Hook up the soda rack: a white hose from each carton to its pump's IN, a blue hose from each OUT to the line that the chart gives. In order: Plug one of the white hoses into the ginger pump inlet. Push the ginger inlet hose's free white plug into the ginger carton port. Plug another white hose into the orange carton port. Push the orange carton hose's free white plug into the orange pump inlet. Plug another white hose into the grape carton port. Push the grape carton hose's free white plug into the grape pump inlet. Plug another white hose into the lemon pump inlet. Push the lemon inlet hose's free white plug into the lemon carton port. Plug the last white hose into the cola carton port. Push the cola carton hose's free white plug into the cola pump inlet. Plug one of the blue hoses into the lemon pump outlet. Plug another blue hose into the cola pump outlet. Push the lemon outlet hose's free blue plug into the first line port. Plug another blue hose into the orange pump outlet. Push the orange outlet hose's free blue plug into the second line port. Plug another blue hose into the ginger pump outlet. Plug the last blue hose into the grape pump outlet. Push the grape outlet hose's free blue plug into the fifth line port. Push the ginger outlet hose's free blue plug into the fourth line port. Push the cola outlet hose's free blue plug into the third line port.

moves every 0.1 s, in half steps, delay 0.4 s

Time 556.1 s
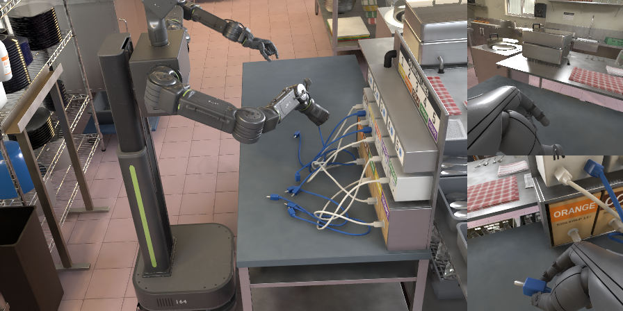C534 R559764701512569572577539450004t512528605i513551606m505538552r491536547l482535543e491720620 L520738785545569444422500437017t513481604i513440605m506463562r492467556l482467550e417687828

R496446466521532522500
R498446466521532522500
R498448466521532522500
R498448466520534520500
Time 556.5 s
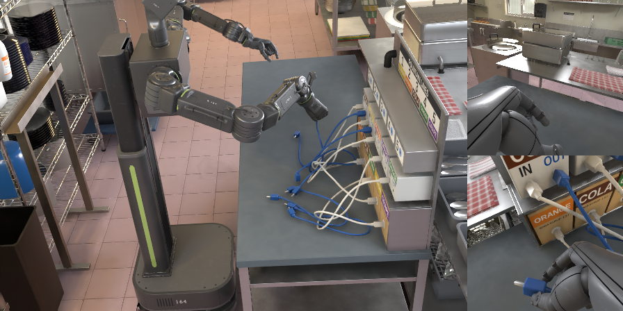C534 R558756697516564576563552443003t512528604i513551606m505538552r491536547l482535543e491717617 L520738785545569444422500437017t513481604i513440605m506463562r492467556l482467550e417687828

R500446466520534520500
R506444469520534518500e498472486
R512442468522534516500e500460486
R518440468521536512500
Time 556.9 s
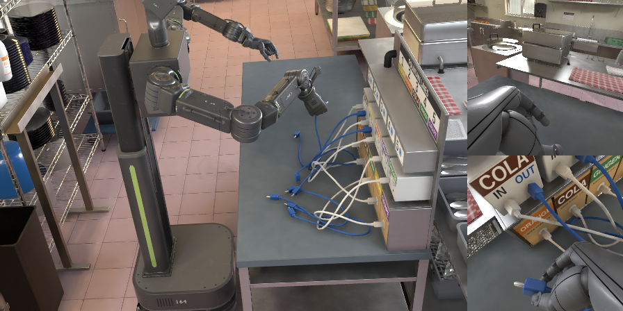C534 R558747692523557579546565440003t511528604i513551606m505538552r491536547l482535543e490715614 L520738785545569444422500437017t513481604i513440605m506463562r492467556l482467550e417687828

R522438465523536509500
R526434467523536507500e501472494
R533432468521536508500
R537436470521536508500
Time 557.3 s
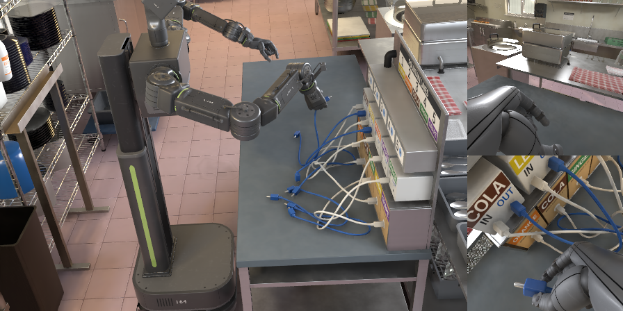C534 R560738687533550580527576441003t511528604i513551606m505538552r491536547l482535543e489711611 L520738785545569444422500437017t513481604i513440605m506463562r492467556l482467550e417687828

R547440472517536508500e512458515
R561448473515534508500
R574454475509532509500t508528487
R578464477505528509500e529458563
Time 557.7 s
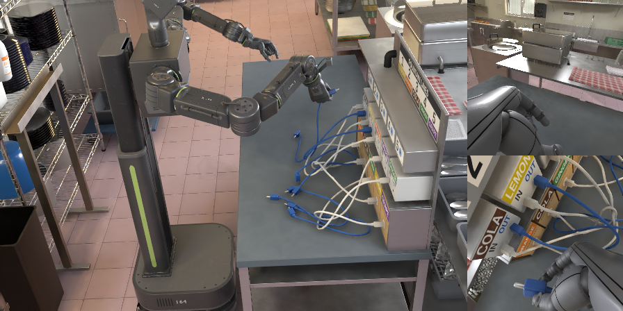C534 R565728682546543578512584447003t510529604i513551606m505538552r491536547l482535543e489706610 L520738785545569444422500437017t513481604i513440605m506463562r492467556l482467550e417687828

R573472484503522508500e528454565
R561482489501514506500
R543490493
hold
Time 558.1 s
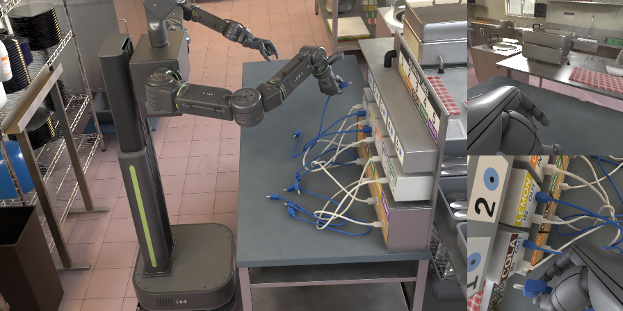C534 R576720678558540571499588452003t510529604i513551606m505538552r491536547l482535543e492700613 L520738785545569444422500437017t513481604i513440605m506463562r492467556l482467550e417688828

hold
hold
hold
hold
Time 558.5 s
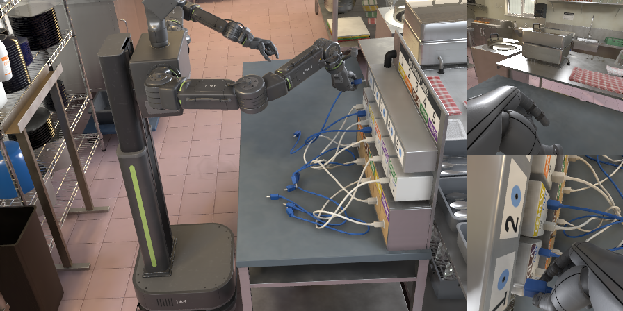C534 R586718676561541567492588453003t510529604i513551606m505538552r491536547l482535543e495694623 L520738785545569444422500437017t513481604i513440605m506463562r492467556l482467550e417688828

hold
Rt509528487
R500500500500500504500
R504500500501500510500e507484525
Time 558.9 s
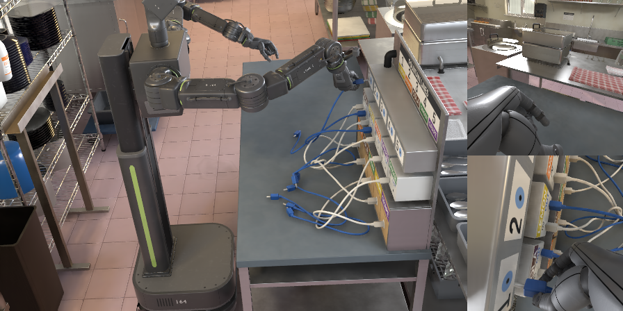C534 R586718676562541567492588453003t510529604i513551606m505538552r491536547l482535543e496694624 L520738785545569444422500437017t513481604i513440605m506463562r492467556l482467550e417688828

R508500499500500516500 Le504500502
R508498497500500518500e510472555
R506498499500500516500 Le502506500
R502494498
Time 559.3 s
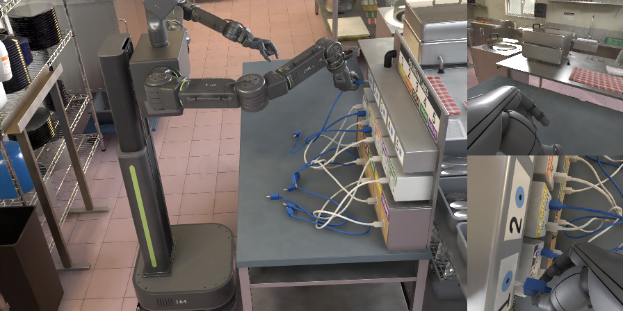C534 R587718676561542567491588453003t512528605i513551606m505538552r491536547l482535543e496694624 L520738785545569444422500437017t513481604i513440605m506463562r492467556l482467550e417688828

hold
R498500496500500502500
R498500496t504529486
hold
